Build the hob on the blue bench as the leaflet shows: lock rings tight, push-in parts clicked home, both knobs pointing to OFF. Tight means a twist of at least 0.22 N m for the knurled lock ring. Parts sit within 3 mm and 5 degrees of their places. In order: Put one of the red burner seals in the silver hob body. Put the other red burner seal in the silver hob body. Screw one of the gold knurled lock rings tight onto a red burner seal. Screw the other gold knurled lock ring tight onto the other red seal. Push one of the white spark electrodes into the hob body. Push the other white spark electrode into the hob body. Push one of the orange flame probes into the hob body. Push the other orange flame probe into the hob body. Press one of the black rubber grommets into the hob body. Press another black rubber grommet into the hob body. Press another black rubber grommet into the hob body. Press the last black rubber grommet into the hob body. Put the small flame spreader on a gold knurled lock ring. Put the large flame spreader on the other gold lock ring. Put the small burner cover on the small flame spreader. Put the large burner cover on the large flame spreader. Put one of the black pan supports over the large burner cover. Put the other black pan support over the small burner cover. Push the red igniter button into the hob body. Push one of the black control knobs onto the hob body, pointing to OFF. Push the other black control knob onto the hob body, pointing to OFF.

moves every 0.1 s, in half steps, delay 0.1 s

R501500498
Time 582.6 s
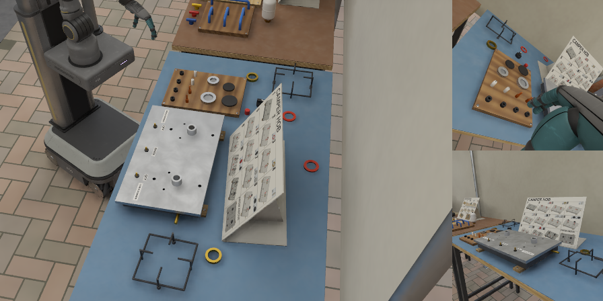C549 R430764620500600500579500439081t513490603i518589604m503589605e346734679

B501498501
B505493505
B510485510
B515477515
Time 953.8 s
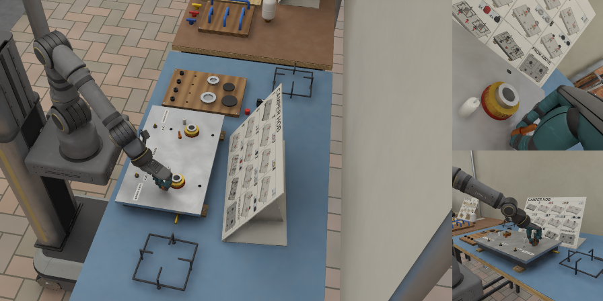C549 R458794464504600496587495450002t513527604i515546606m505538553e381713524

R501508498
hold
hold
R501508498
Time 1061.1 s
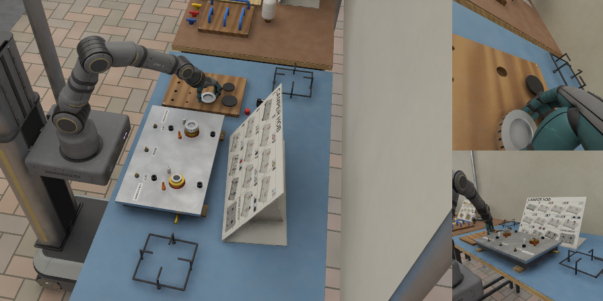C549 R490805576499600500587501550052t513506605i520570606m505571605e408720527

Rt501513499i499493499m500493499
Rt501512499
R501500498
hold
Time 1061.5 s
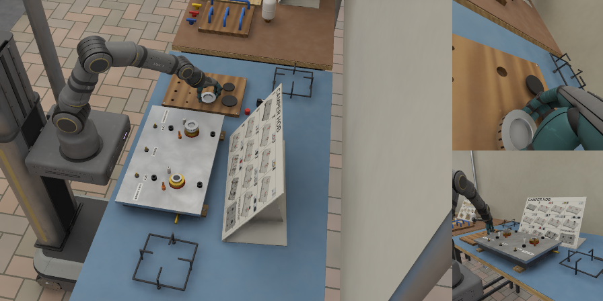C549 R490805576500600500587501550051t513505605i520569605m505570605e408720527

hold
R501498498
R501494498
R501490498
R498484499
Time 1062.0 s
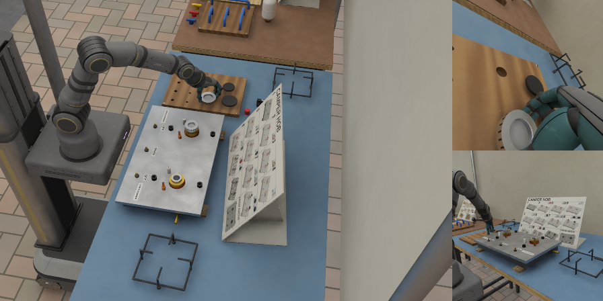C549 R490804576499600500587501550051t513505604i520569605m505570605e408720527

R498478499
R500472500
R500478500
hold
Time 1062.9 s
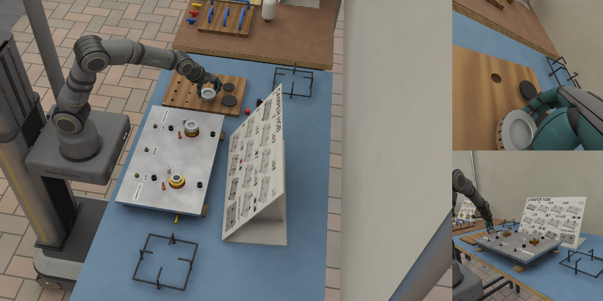C549 R490798577500600500587501550051t513505604i520569605m505570605e406719527

R496420479500504500500
R490414453500510500500
R483424426502518501500
R478436404502524501500
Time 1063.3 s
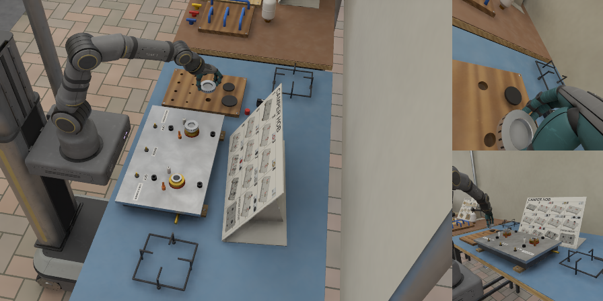C549 R489785571500600500589500546051t513505604i520569605m505570605e396716526

R477446396502526501500
R476462387500524500500
R477480383499522502500
R478494379499522502500
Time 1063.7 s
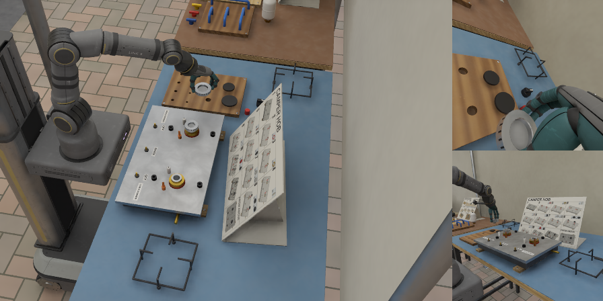C549 R484776553500600501595500532051t513505604i520569605m505570605e384714529

R478498379499522502500
R478498379500522500500
R476496377500522500500
R475498379499522502500
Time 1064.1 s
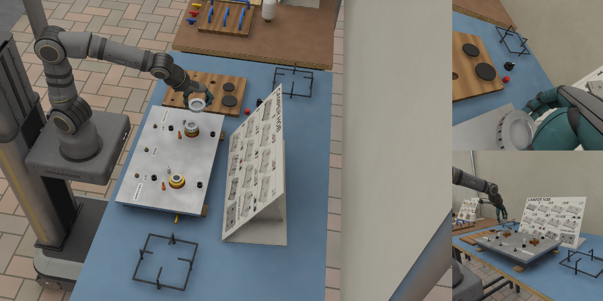C549 R480776531500600501598500519051t513505604i520569605m505570605e378714530

R475498379499522502500
R476500377499522502500
R478500376500522500500
R478500376500522500500
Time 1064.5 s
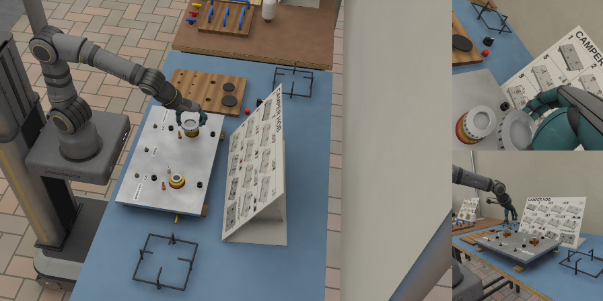C549 R475775506500600501600500504051t513505604i520569605m505570605e377714529

R478500379499520502500
R480502383499520502500
R482506387499520502500
R481522394500520500500
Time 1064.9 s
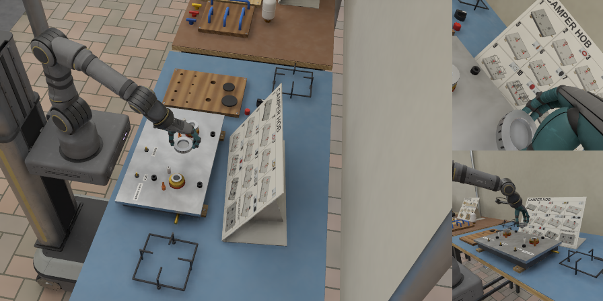C549 R471776487499600501600501492051t513505604i520569605m505570605e381713525

R481536407498516499500
R487542437498510499500
R494540469
R499526492
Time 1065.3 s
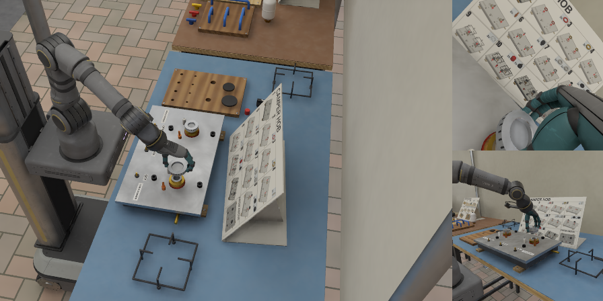C549 R468782472500600501599500484051t513505604i520569605m505570605e385714521

hold
hold
hold
hold
R500502500497502500500t502513500
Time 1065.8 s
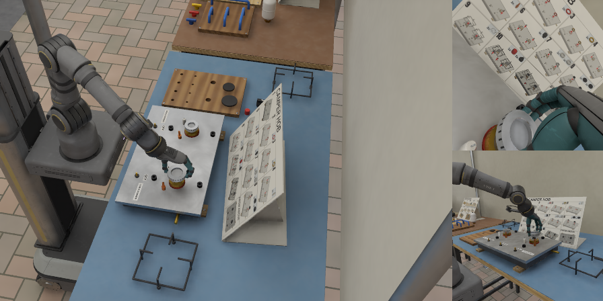C549 R468784471500600501599500483051t513505604i520569605m505570605e385714521

R497504500
R497504500497500500500
R496504499
R498504499
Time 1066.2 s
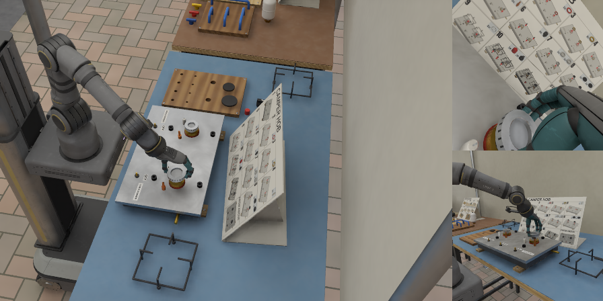C549 R468785471500600499599500483051t514505605i520569605m505570605e384714521

R498504499
R500504500
R498506499
R500506497
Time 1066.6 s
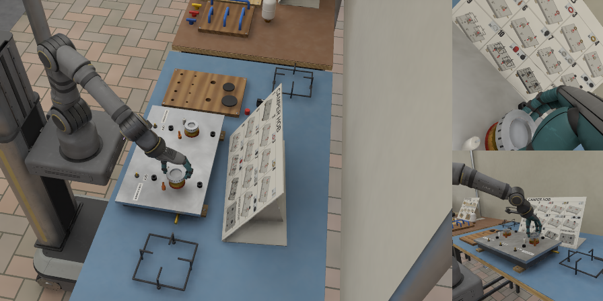C549 R467786471500600499599500483051t514506605i520569605m505570605e384714521

R500508497t500513499i499494500
R500508497
R498508499
hold
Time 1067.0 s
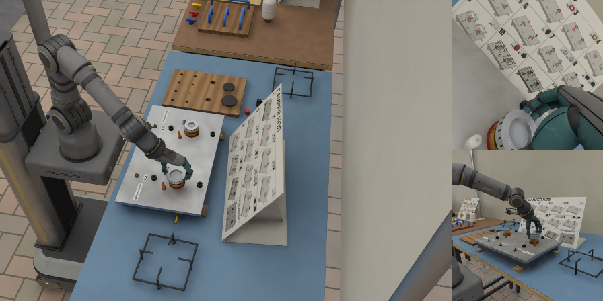C549 R467787471500600499599500483051t514506605i520570605m505570605e385714521

hold
Rt499511500
hold
hold
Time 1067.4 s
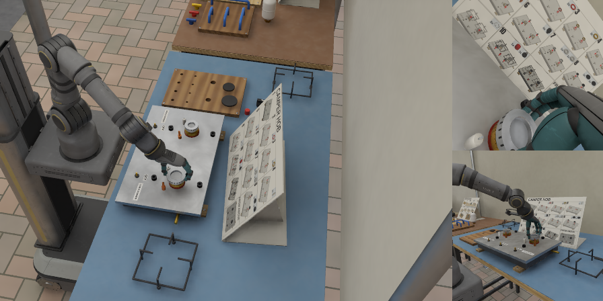C549 R467788471500600499599500483051t514506605i520570605m505570605e385714521

Rt499513499i500492500
R500502497
R500504497
R500506497i499492499m500493499
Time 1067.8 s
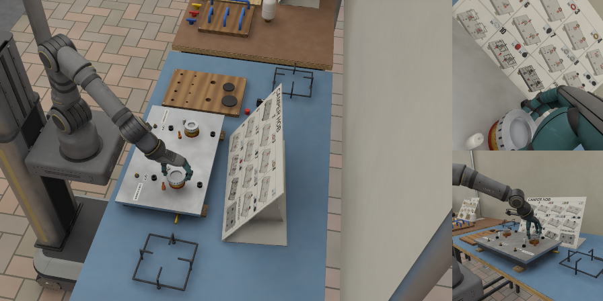C549 R467788471500600499599500483051t513506605i521570606m505570605e385714521

R500506500
hold
R498504499
hold
R500504497
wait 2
R500502500
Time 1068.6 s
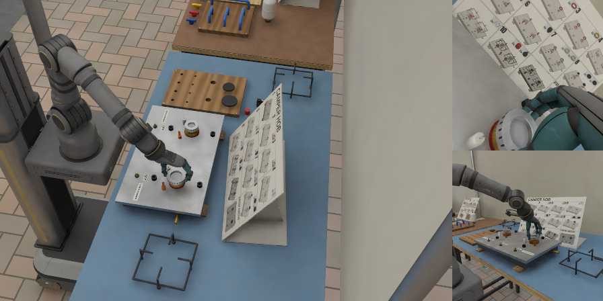C549 R467788471500600499599500483052t513506605i521570605m505571605e385714521

Rt499510500i499494500m500495499
R500500500t500503500i500498500m500498500
Rt500499500i500501500m500501500
Rt500499500i500501500m500501500
Rt500498500i500502500m500502500
Rt500498500i500502500m500502500
Rt500495500i500507500m500506500
Rt500494500i499508500m500508500
Rm500506500
hold
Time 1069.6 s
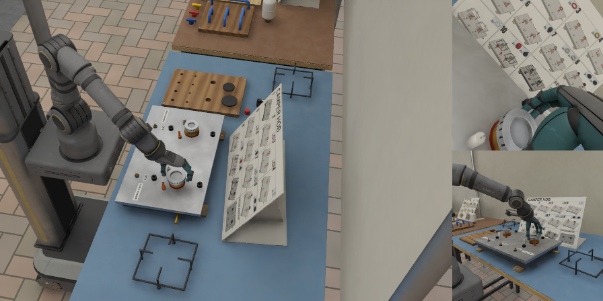C549 R467788471500600499599500483068t513499605i520580605m506580605e385714521

hold
hold
R501488498
R502472501
R504448511
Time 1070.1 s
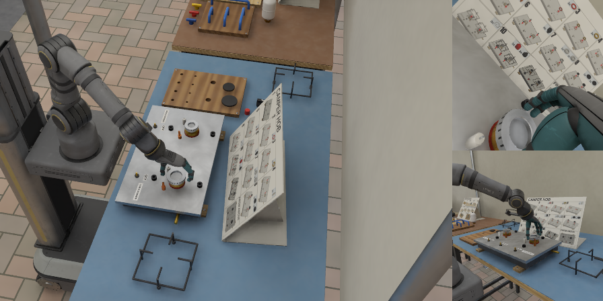C549 R467786471500600499599500483070t513498605i520580605m506580605e385714521

R508434525503496500500
R518444554503490500500
R527466581502484501500
R533486602500480500500
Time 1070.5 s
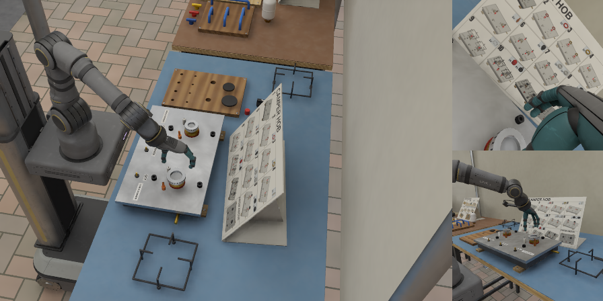C549 R470776482500600500599500489070t513498605i520580605m506580605e381713524

R535492609500480500500
R537496610500480500500
R539498610500478500500
R539500610500478500500t500504501i500498501m500498500
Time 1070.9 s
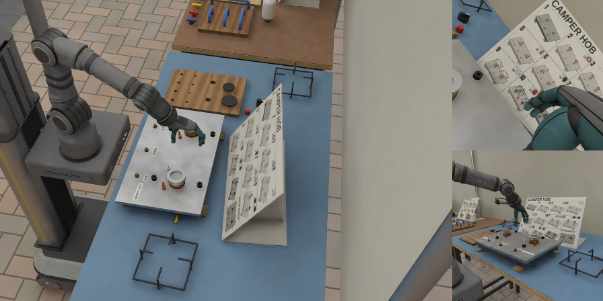C549 R476776500500600499600500501070t513498605i520580605m506580605e379713527

R539502610503478500500t500502500i500499500m500499500
R539502610503478500500t500503500i500498500m500498500
R539502610501478498500t499499500i500500499m500499500
R538502609500478500500t499501500m500498500
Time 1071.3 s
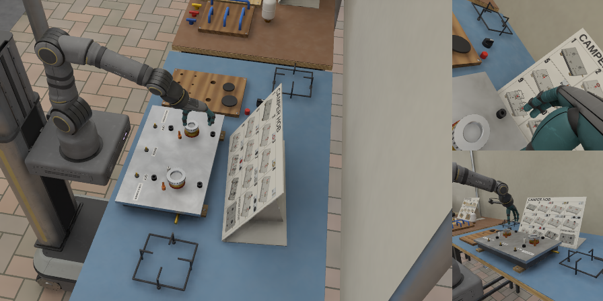C549 R483776520500600500599501515065t513501605i520578605m505579605e383713527

R538500609500480500500t500506500i500498500m500496499
R538502609502480501500t500499500i500499500m500499500
R538504609501478498500t500503500i500496500m500498500
R536506607501478498500t500498499i500499500m500502500
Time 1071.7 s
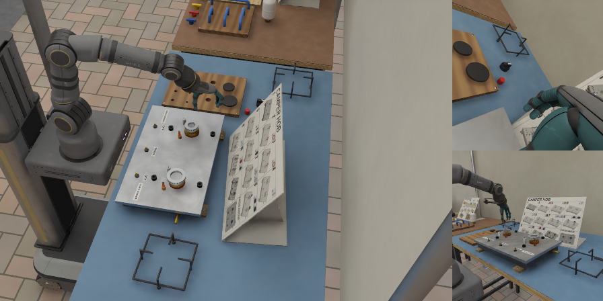C549 R490776540499600499596501528062t513502605i520577605m505576605e390714526

R535510606501478498500m500501500
R535518606500480500500i500501500
R539526604500480500500t500499500
R540532603501482498500
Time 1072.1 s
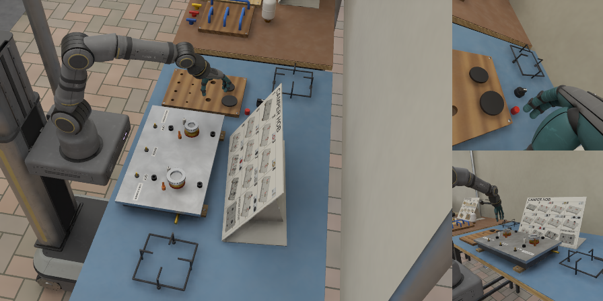C549 R497779560499600499591501541063t513502604i520577605m505577605e401717526

R541534601501482498500
R540536600501482498500
R540540600501482498500t500501500m500499500
R541544595501482498500
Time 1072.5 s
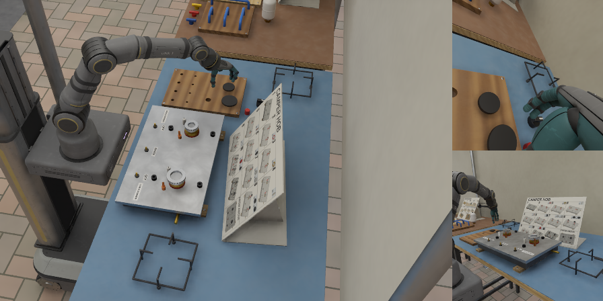C549 R505787581500600499585501552063t513502604i520577605m505577605e414724530

R537548587501484498500i500499500
R524564559
R510578529t500501500
R502572507500498500500i500499500m500499500
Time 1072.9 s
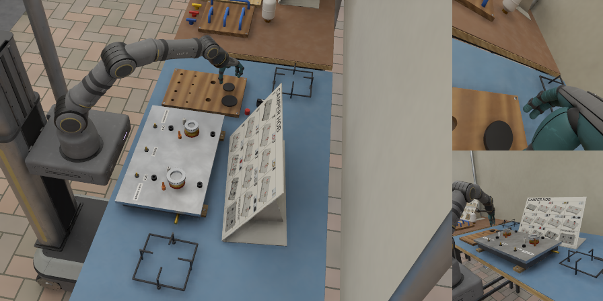C549 R509798592500600499582501557061t513502604i520576605m505576605e424732536

R500554497
R500528497
hold
hold
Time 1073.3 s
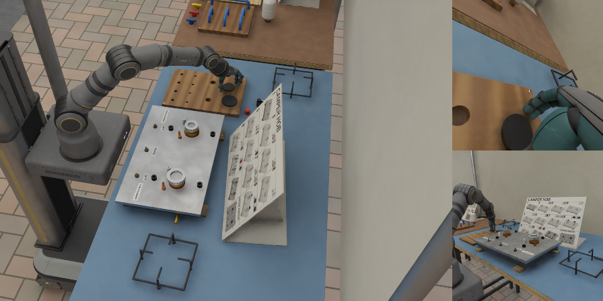C549 R509805592499600499582501557060t513503604i520576605m505576605e426734536

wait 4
R500498497
hold
hold
R497500500t500501500i500499500
R494500501t500506500i500497500m500497500
R494500501t500503500m500498500
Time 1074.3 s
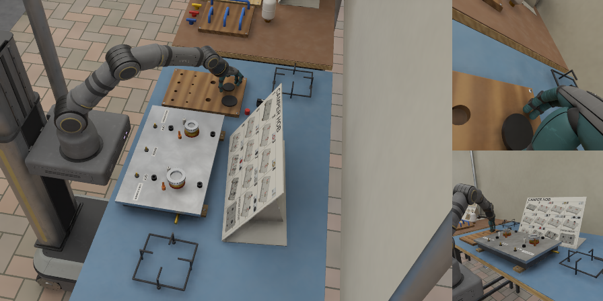C549 R509805592500600499582501557058t513504604i520574605m505575605e425733536

Rt500505500i500494500m500495500
Rt500505500i500494500m500495500
Ri500495500m500495500
Rt500505500i500495500m500495500
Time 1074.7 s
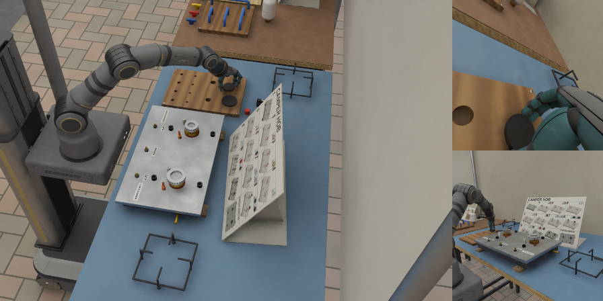C549 R509805592500600499582501557046t513510604i520568605m505570605e425733536

Rt500504500i500495500m500495500
Rt500504500i500495500m500495500
Rt500502500i500499500m500499500
Rt500507499i500498500m500498499
Rt500512499i499496500m500496499
Rt501513498i499495499
Rt501513498i499493499m500493499
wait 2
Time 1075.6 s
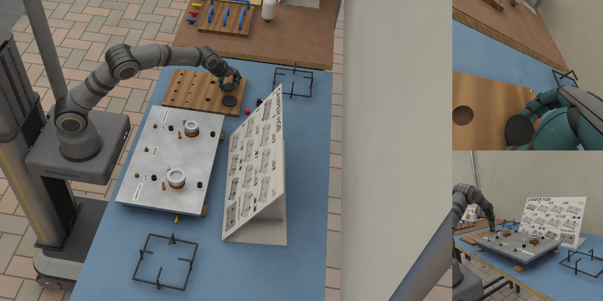C549 R509805592500600499582501557040t513513604i520565605m505566605e425733536

hold
R500494497
R500488497
R500482497
R500474500
R500470500
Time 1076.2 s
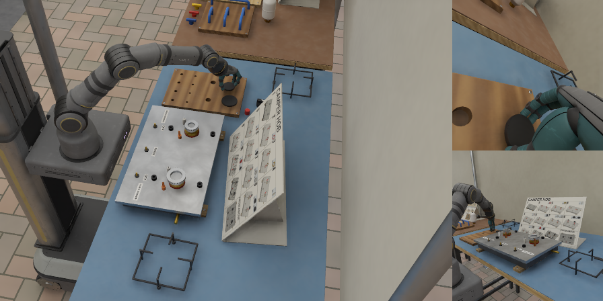C549 R509803592500600499582501557040t513513604i520565605m505566605e425733536

R498476499
hold
R500496497
hold
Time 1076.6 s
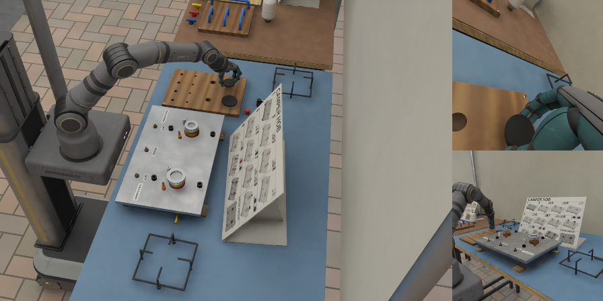C549 R508800592500600499582501557040t513513604i520565605m505566605e424732536

hold
R501488498
R501472498
R498450493501502498500
R492434481501506498500
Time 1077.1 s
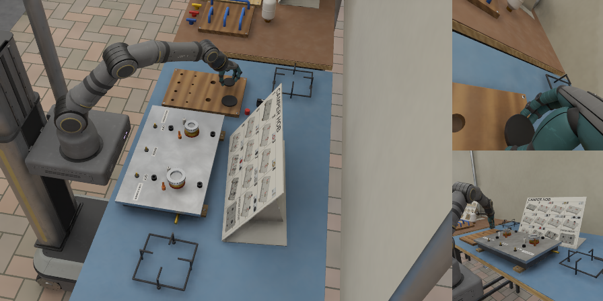C549 R509795592500600499582501557040t513513604i520565605m505566605e423731536

R481434456502512501500
R470444432502520501500
R462454417502524501500
R459458412500526500500
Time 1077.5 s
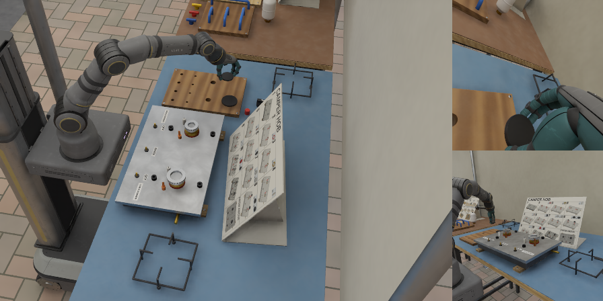C549 R505786584500600500587500550040t513513604i520565605m505566605e414723531

R457462408500528500500
R455466406502528501500
R455474406502532501500
R455484404499534502500
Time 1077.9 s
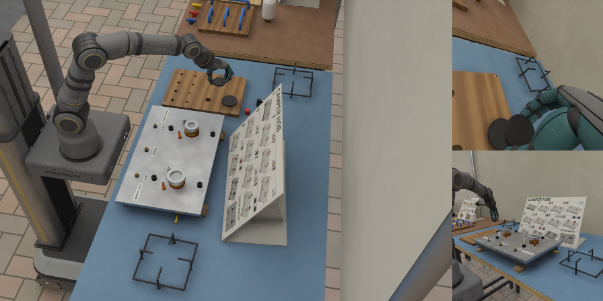C549 R496779565500600501595499532040t513513604i520565605m505566605e399717528

R455490404499536502500
R453492402499536502500
R451494403499536502500
R451496403499536502500
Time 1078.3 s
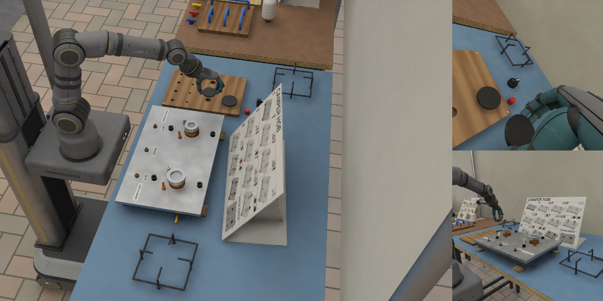C549 R488777550500600501599500512040t513513604i520565605m505566605e386714527

R451500405499536502500
R452504407500536503500
R460514410499530502500
R471524419499522502500
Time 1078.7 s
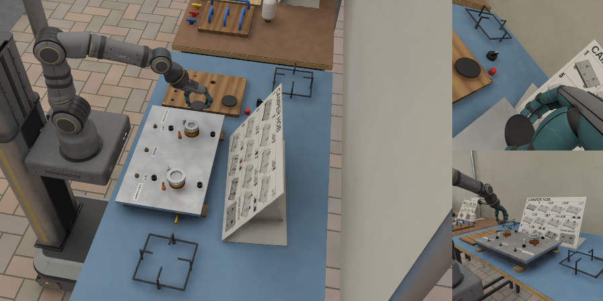C549 R479778533500600501599500489040t513513604i520565605m505566605e376714528

R485532446
R495532475
R498522493
R501510498500500500500
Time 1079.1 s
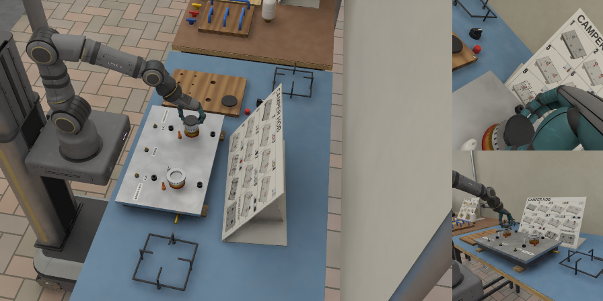C549 R476783524500600501598500483040t513513604i520565605m505566605e375714528

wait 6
R501500498
hold
hold
R503500500
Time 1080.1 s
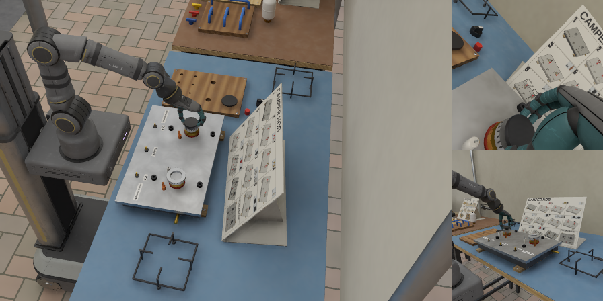C549 R476784524500600501598500483040t513513604i520565605m505566605e375714528

R503502500498500499500
R504502501
R503502500
R503502500
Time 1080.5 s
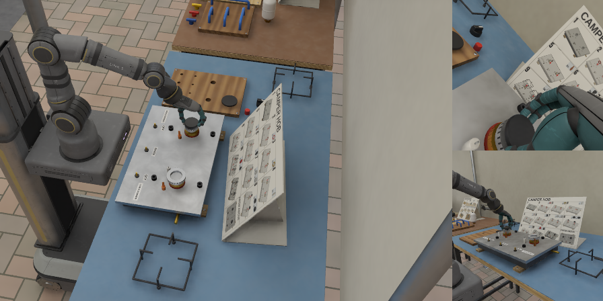C549 R477784525500600500598500482040t513513604i520565605m505566605e376714528

R501502498
hold
R500504500
R501504498
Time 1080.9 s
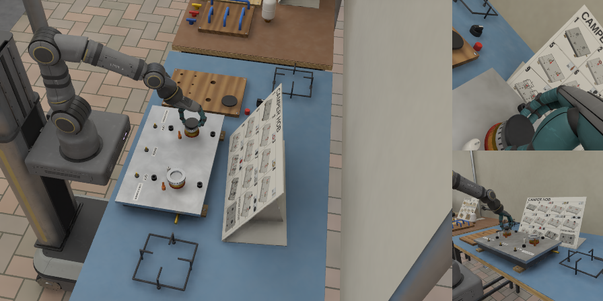C549 R477785525500600500598500482040t513513604i520565605m505566605e376714528

R501506498
R501506498
R501508498
R501506498
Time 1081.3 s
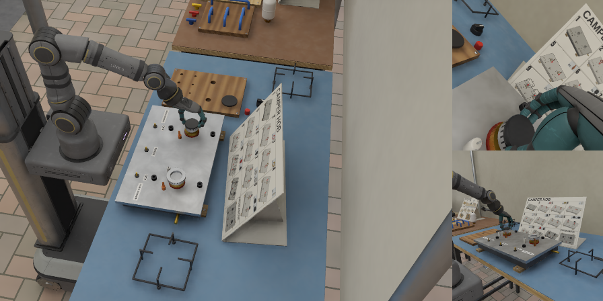C549 R477786525500600500598500483040t513513604i520565605m505566605e376714528

hold
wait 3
R500502500
R501504498
R501506498
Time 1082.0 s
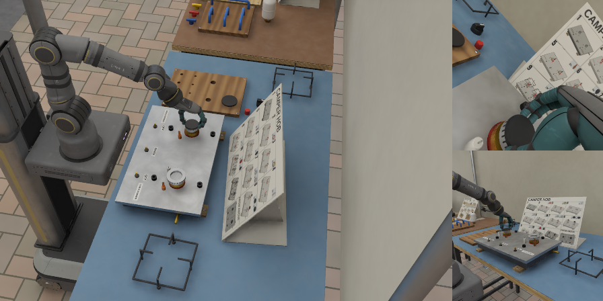C549 R477787525500600500598500483040t513513604i520565605m505566605e377714528

R501506498
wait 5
R498504499
R498502499t500510499i500495500m500495499
Rt500503500i500498500m500498500
Rt500499500i500501500m500501500
Rt500498500m500501500
Rt500498500i500502500m500502500
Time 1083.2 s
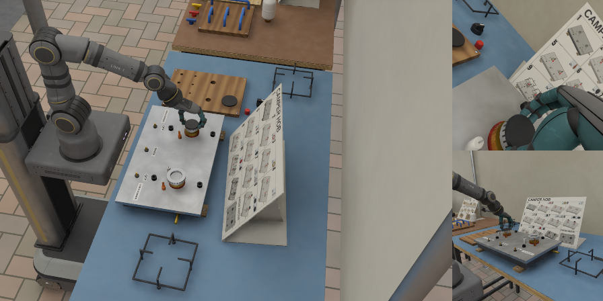C549 R477787525500600500598500483042t513511604i520566605m505567606e377714528

Rt500498500i500502500m500502500
Rt500495500i500506500m500505500
Rt500494500i500507500m500506500
hold
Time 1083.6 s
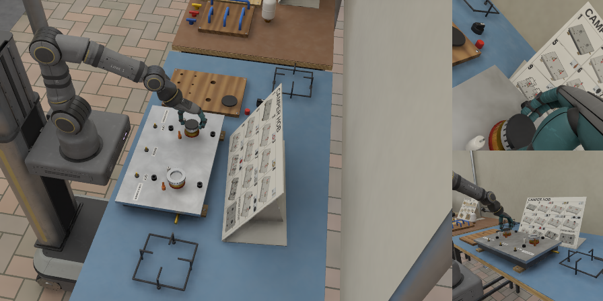C549 R477787525500600500598500483052t513507604i520572606m505572606e377714528

hold
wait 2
R501490498t500499500i500501500m500501500
R501478498t500498500i500502500m500502500
R503456503t500498500i500502500m500502500
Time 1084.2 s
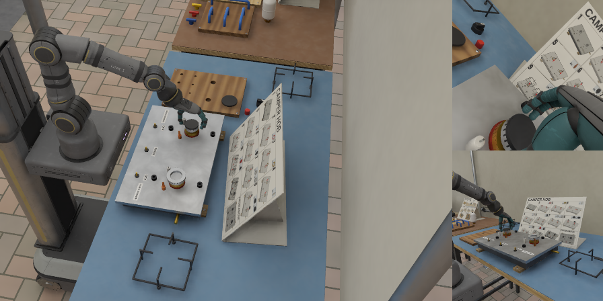C549 R477786525500600500598500483059t513504604i520575605m506575605e376714528

R508444512500496500500t500498500i500502500m500502500
R521450535499488502500t500497500i500503500m500503500
R536468558500480503500
R546484576502476501500t500497500i500503500m500503500
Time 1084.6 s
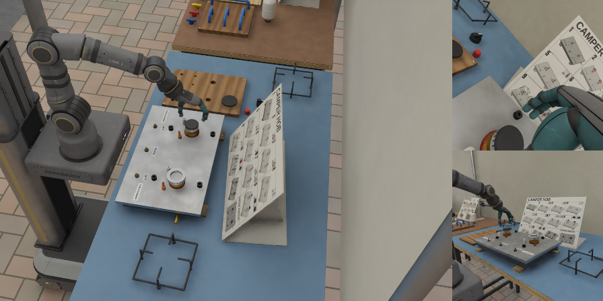C549 R479778529500600500599500487063t513501604i520577606m506577605e377713528

R551492583500474500500t500497500m500503500
R551502583500472500500i500502500
R552512579500470500500t500498500i500502500
R554524576501470498500
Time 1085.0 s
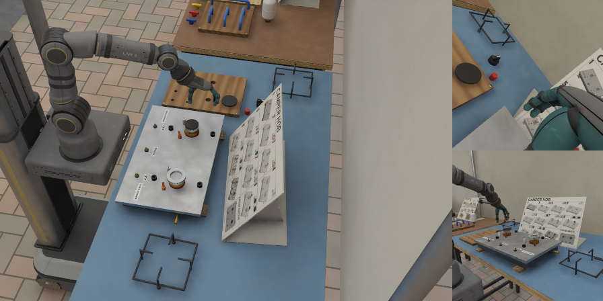C549 R488777544499600499600501504070t513498604i520580606m506581605e388714527

R557530573501472498500m500501500
R557534573501472498500
R557534573501470498500t500499500i500501500m500501500
R555536571501470498500
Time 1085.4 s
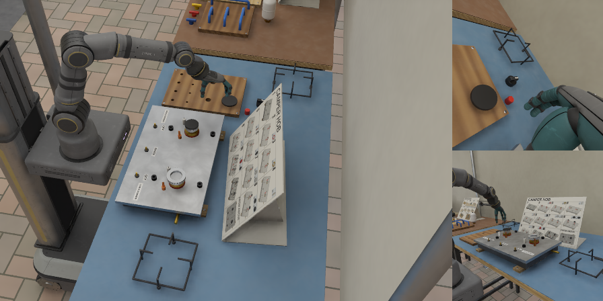C549 R498782557499600499598501522072t513497604i520581606m506581606e402718528

R554538570501470498500m500501500
R547546562501474498500
R538554549501480498500
R524566527501488498500
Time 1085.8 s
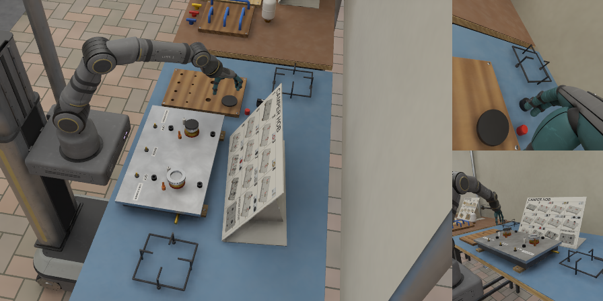C549 R507790570499600499592501539073t513496604i520582606m506582606e415724529

R511572509t500501500
R504562498t500505501i500498500m500498500
R500544497t500501500i500499500m500499500
R500522497
